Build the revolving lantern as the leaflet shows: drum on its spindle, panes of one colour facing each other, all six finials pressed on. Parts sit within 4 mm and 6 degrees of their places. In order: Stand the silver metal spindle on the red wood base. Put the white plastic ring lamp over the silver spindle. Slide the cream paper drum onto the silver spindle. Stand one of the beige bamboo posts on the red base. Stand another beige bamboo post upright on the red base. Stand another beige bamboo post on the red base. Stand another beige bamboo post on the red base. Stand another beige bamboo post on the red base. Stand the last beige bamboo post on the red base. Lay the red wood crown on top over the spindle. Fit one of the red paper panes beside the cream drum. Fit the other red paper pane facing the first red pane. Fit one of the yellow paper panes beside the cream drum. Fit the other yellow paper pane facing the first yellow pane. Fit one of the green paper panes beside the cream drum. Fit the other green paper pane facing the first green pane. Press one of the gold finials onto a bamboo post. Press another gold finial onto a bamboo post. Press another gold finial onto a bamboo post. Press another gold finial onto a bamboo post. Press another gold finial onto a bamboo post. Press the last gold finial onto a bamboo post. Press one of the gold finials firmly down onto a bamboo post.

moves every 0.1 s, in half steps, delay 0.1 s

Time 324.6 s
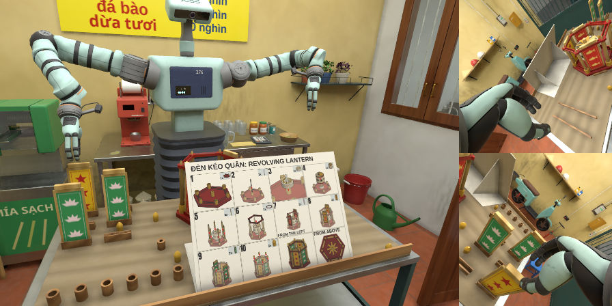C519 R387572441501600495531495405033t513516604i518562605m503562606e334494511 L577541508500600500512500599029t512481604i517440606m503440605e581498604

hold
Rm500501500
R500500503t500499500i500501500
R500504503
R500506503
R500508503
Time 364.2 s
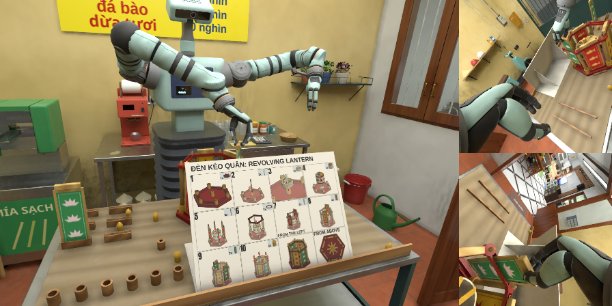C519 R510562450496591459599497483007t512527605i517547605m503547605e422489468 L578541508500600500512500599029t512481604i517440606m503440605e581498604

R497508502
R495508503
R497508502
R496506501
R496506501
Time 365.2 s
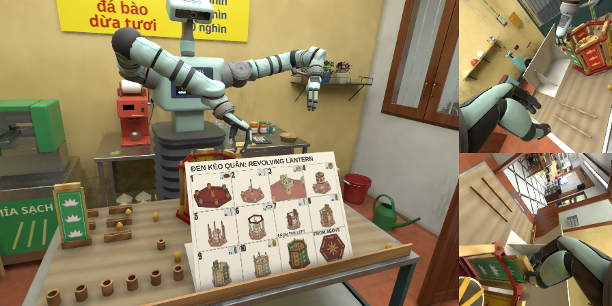C519 R510568450496591460599496483007t512527605i517547605m503547605e423493467 L578541509500600500512500599029t512481604i517440606m503440605e581498604

R497506502
R497506502
R498506501m500496499
R496496501
hold
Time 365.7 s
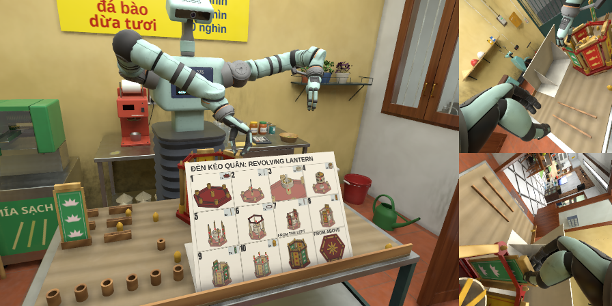C519 R510569451496591459599496483007t512527605i517547605m503547606e423493467 L578541509500600500512500599029t512481604i517440606m503440605e581498604

R497498500
hold
hold
hold
hold
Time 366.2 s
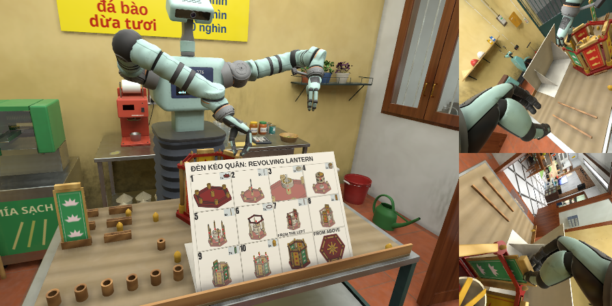C519 R510569450496591459599496483007t512527605i517547605m503547606e423493467 L578541508500600500512500599029t512481604i517440606m503440605e581497604

R498496504500502500500
R500496503501502502500
R501496504501502502500
R501496504
hold
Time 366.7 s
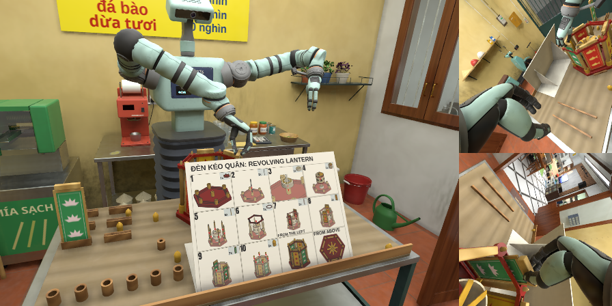C519 R511569451495592460598498482007t512527605i517547605m503547606e425493467 L578541508500600500512500599029t512481604i517440606m503440605e581498604

R497498502
R497500502
R496502501
R497504500
R500504500
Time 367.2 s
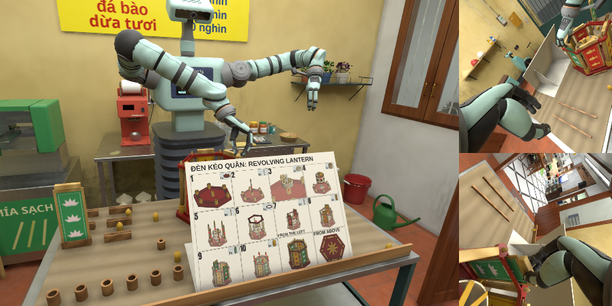C519 R511570451495592460598498482007t512527605i517547605m503547606e425494467 L578541509500600500512500599029t512481604i517440606m503440605e581498604

R498504501
R497506502
R497506502
R497504502
R497504502
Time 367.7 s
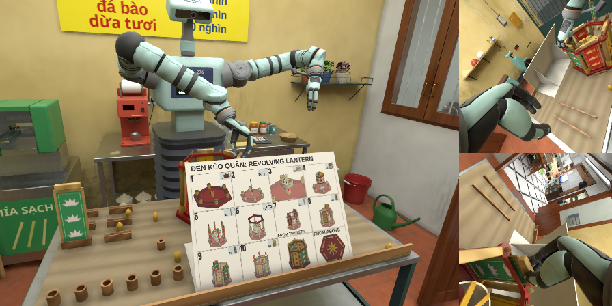C519 R511572451495592460598498482007t512527605i517547605m503547606e426495467 L578541509500600500512500599029t512481604i517440606m503440605e581498604

R497504502
R498504501
R498504501
R496504501
R494504502
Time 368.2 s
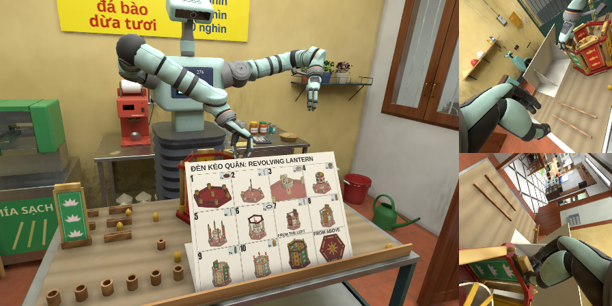C519 R511574451495591460598498482007t512527605i517547605m503547606e426497467 L578541509500600500512500599029t512481604i517440606m503440605e581498604

R495504503
R497504502
R497504502
R497504502
R497506502
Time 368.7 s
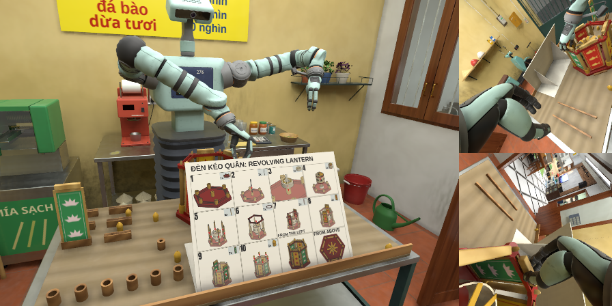C519 R511576451495591460598497482007t512527605i517547605m503547606e426498467 L578541509500600500512500599029t512481604i517440606m503440605e581498604

R496496501
Rt502513496i500493498m501495498
hold
hold
hold
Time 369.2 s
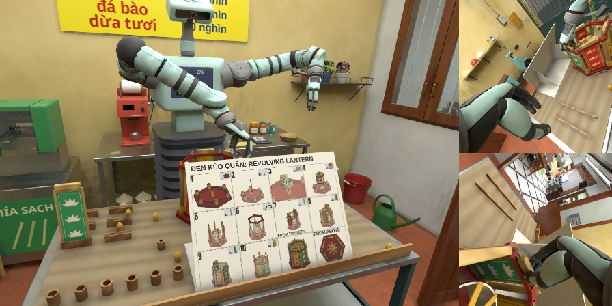C519 R511575451495592460598497482007t512527605i518547606m503547606e426498467 L578541508500600500512500599029t512481604i517440606m503440605e581498604

hold
Rt501507498i500496499m500497499
Rt500501500i500499500m500499500
Rt500499500i500501500m500501500
Rt500499500i500502500m500502500
Rt500498500i500502500m500503500
Rt500498500i500503500m500503500
Rt500496499i500506499m500506499
Rt500498499
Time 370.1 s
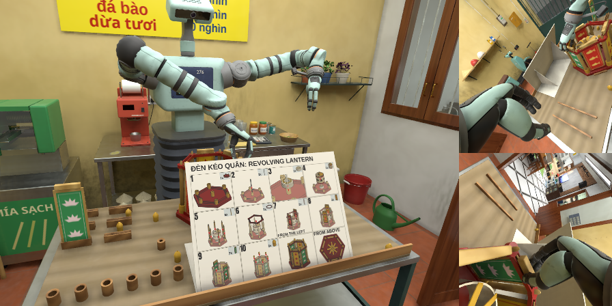C519 R511576451495592460598498482015t512524605i518551606m503552606e426498467 L578541508500600500512500599029t512481604i517440606m503440605e581498604

Rt501500499i500503499m500503499
Rt501501500i500501500
Rt501496500i500505500m500505500
hold
Rt500496500
hold
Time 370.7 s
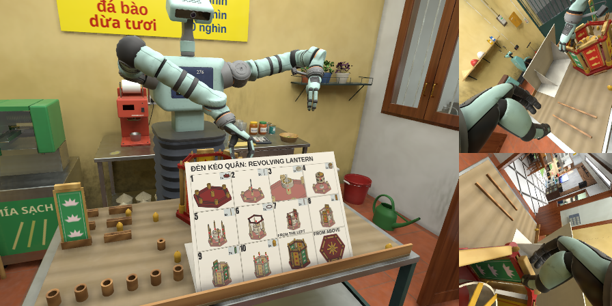C519 R511576451495592460598497482026t513520604i518558605m503559605e426498467 L578541509500600500512500599029t512481604i517440606m503440605e581498604

R497492502t500499500i500501500
R497478502
R497464502t500498500i500502500m500502500
R498450501
R490442497500502500500t500498500i500502500m500502500
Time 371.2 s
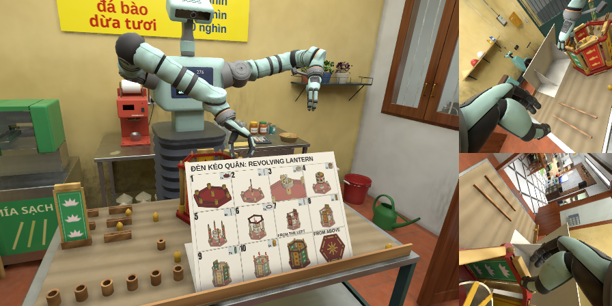C519 R511570451495591460598497482030t513518604i518560605m503561605e425493468 L578541508500600500512500599029t512481604i517440606m503440605e581497604

R474442491500506500500
R458454486500512500500
R438474478500518500500
R423488474500520500500
R415494470500522500500
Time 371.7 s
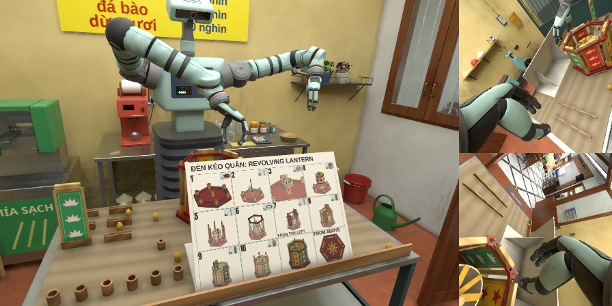C519 R500559447491591461596497471033t513517604i518562605m503562605e414484468 L578541509500600500512500599029t512481604i517440606m503440605e581498604

R414496468500522500500
R415498470500522500500
R416498469500524500500
R415498467500524500500
R415498467501522502500
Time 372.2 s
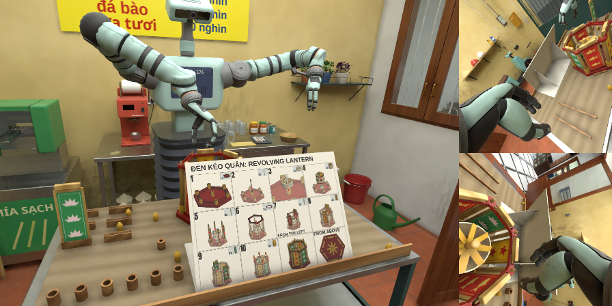C519 R477559437484592463587496452033t513517604i518562605m503562605e397483468 L578541508500600500512500599029t512481604i517440606m503440605e581498604

R417498466500522500500
R417498466500524500500
R416498469500524500500
R419496472500522500500
R420494471500522500500
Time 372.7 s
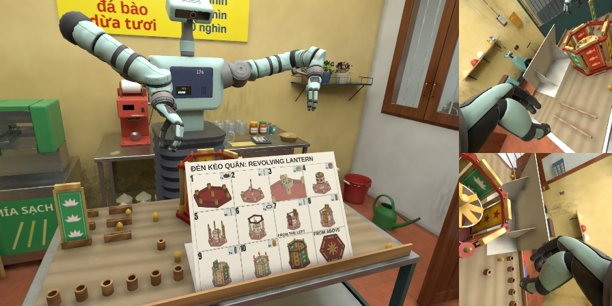C519 R454559427477592468575496434033t513517604i518562605m503562605e381483471 L578541508500600500512500599029t512481604i517440606m503440605e581498604

R416492469500524500500
R411492468500524500500
R412492469500522500500
R413496471500522500500
R414500472500522500500
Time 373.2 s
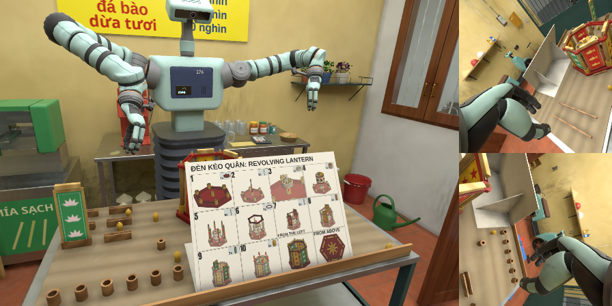C519 R431558418471592474559496419033t513517604i518562605m503562605e368484476 L578541508500600500512500599029t512481604i517440606m503440605e581498604

R416502471500522500500
R416500471500522500500
R418498470500524500500
R425504474500522500500
R438518482498516501500
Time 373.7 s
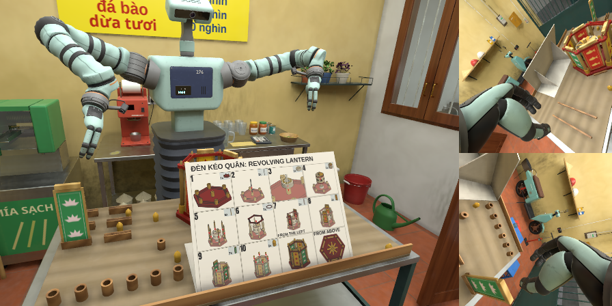C519 R408559409467593482540496408033t513517604i518562605m503562605e360486480 L578541508500600500512500599029t512481604i517440606m503440605e581498604

R455534488498512501500
R475544493
R492546499
R497538502
R500524503
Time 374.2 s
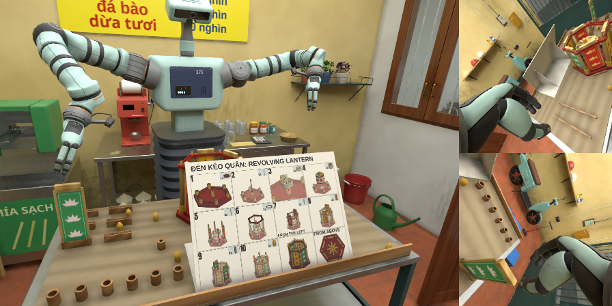C519 R400570406465592484533496406033t513517604i518562605m503562605e360492478 L577541508500600500512500599029t512481604i517440606m503440605e581498604

R500508503
hold
hold
hold
hold
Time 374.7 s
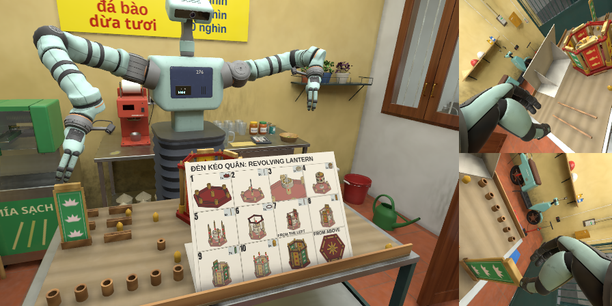C519 R400572406465592484533496406033t513517604i518562605m503562605e360492478 L577541508500600500512500599029t512481604i517440606m503440605e581498604

R501498502
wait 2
Rt500499500i500501500m500501500
R500500503
R500506500
R500508500
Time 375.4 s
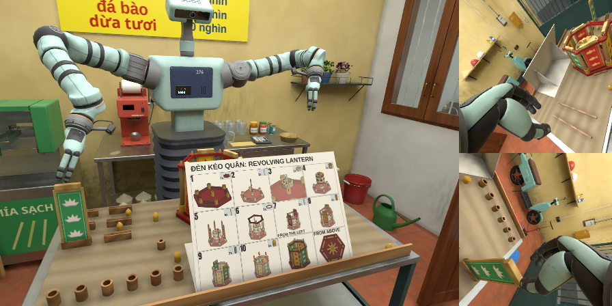C519 R400573406465592484533496406034t513516604i518563605m503563606e361493477 L578541508500600500512500599029t512481604i517440606m503440605e581498604

R498508501499502498500
R498508501
R500508503
R500508503
R498508501
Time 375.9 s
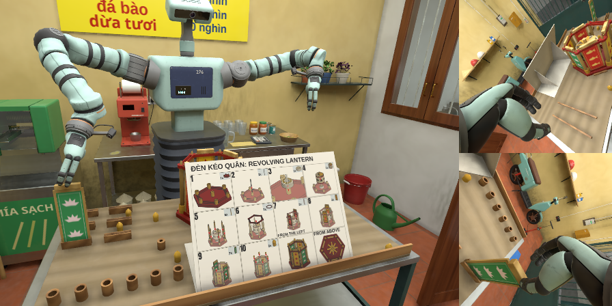C519 R400576406466593484532495405034t513516604i518563605m503563606e361494476 L578541508500600500512500599029t512481604i517440606m503440605e581498604

R498508501e510500493
R500508503
R500508503i500499500m500499500
R498510501
R497508500
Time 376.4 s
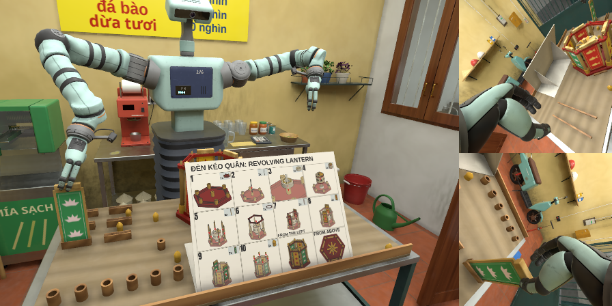C519 R400579406466592484532495406034t512516604i518563605m503563606e363495475 L578541508500600500512500599029t512481604i517440606m503440605e581498604

hold
hold
hold
Rt500504500i500495500m500494500
hold
Rt500504500m500494500
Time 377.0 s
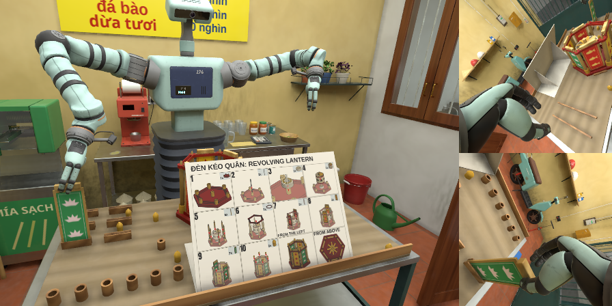C519 R400580406466593484532495405027t513518604i518559605m503558606e363495475 L578541508500600500512500599029t512481604i517440606m503440605e581498604

Rt500504500i500495500m500494500
Ri500495500m500494500
Rt500504500i500495500m500494499
Rt500504500i500495500m500494499
Rt500504500i500495500m500494500
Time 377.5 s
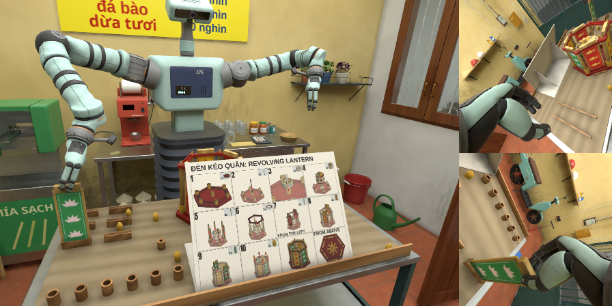C519 R400580406466593484532495406015t513523604i518552605m503550605e363495475 L578541508500600500512500599029t512481604i517440606m503440605e581498604

Rt500504500i500495500
Rt500504500i500495500m500495500
Rt500499500i500495500m500500499
Ri500494500
Rt500505499i500498499m501497499
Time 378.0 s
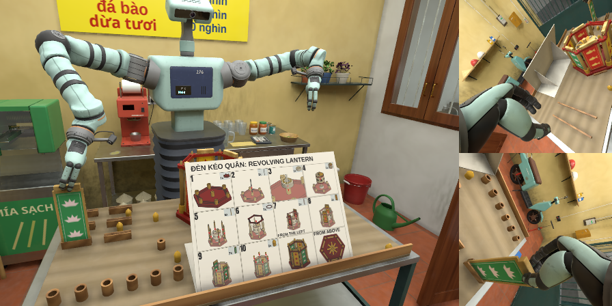C519 R400580406466592484532495406010t513523605i518546606m503547605e363495475 L578541508500600500512500599029t512481604i517440606m503440605e581498604

Rt501511498i499497498m501496499
Rt501515497i499495497m501495499
Rt501515496i499495497
Ri500495497
R498494501t501513496i500495497
R500486500i500495497
